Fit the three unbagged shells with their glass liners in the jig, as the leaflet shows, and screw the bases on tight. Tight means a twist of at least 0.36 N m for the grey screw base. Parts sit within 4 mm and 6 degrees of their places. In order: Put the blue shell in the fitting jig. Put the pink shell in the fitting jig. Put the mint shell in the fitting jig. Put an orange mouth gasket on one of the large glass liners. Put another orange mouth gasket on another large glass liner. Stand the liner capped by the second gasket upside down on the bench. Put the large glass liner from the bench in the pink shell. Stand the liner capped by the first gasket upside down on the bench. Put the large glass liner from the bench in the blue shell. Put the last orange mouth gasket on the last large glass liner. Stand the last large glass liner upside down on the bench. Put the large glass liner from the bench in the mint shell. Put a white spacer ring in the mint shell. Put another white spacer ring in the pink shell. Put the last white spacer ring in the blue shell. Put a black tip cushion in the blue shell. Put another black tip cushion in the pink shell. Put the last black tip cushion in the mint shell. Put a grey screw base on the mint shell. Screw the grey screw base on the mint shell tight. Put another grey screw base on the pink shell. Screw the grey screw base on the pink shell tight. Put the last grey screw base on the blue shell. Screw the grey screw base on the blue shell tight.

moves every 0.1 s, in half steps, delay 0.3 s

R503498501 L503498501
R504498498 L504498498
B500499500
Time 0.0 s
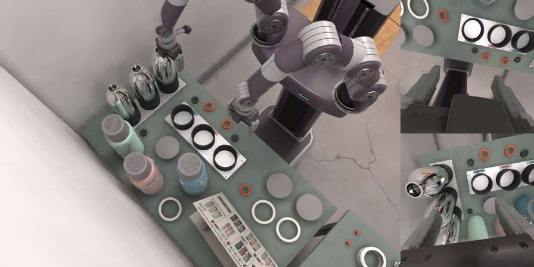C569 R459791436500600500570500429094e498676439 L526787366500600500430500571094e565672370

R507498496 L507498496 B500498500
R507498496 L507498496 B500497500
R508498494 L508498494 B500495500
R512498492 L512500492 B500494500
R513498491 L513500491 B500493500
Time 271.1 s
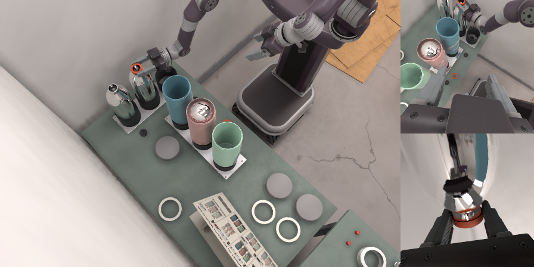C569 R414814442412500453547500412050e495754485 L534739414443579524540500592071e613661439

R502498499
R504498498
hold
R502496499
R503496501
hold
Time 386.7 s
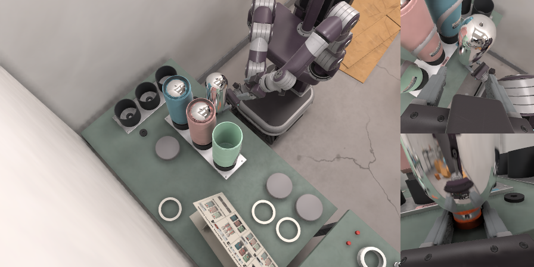C569 R501890427415498447447499585050e549825444 L531810412444579525541500591071e611734438

hold
hold
R501498502
hold
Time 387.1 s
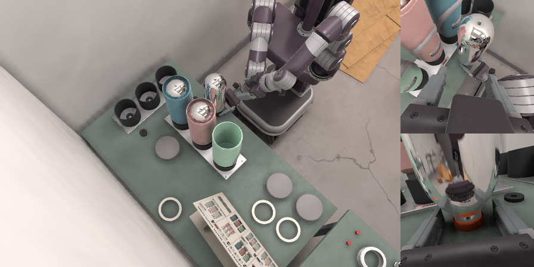C569 R501890427415498447447499585086e549825444 L531810413444579525541500591071e611734438

hold
hold
hold
hold
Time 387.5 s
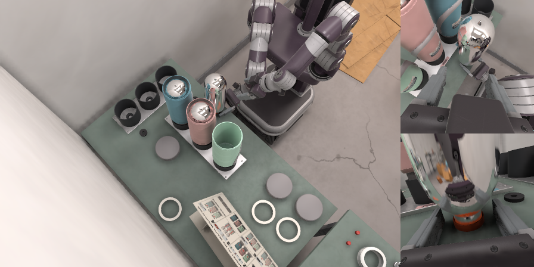C569 R501890427415498447447499585086e549824444 L531810412444579525541500591071e611734438

hold
R507496505503500496500 L499500503
R514496511504500491500 L497502504
R526496516508498485500 L497504504499500498500
R535494520511498481500 L496504505
R534490523513500478500 L494504505499502498500
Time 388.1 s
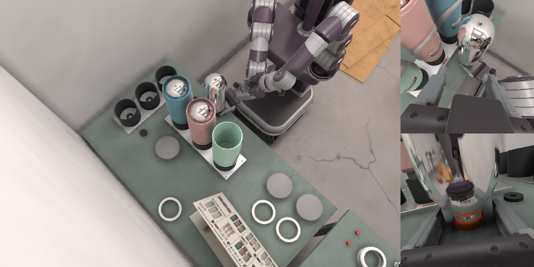C569 R502890428415500447447499585086e549824443 L531811413444579525540500591071e611734438

R528486524512500476500 L494506505
R523486522511498474500 L492506506499502498500
R520486521510498472500 L492506506497502499500
R517486520510498470500 L494508505497502499500
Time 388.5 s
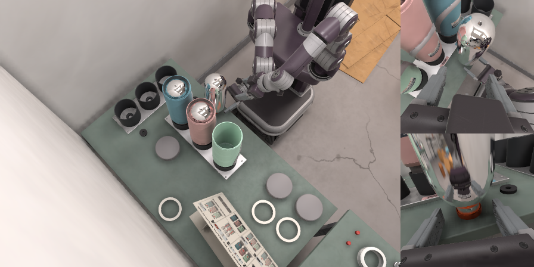C569 R509888432417517446446500584086e556815442 L530812413445580525541500591071e610734438

R516486519509496469500 L496508505499502498500
R514484518510494470500 L494506505
R512482519508494471500 L494506505499502498500
R508478516506494472500 L494504505
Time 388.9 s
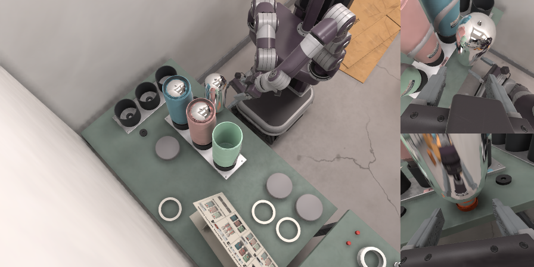C569 R513886436424538447444505583086e557801443 L528814414446581525543500590071e608735437

R505474511505494475500 L494504505499504498500
R500468509506490477500 L494506505
R496458509505486479500e444416562 L496506505
R491450513507480483500 L496506505499502498500e492502497
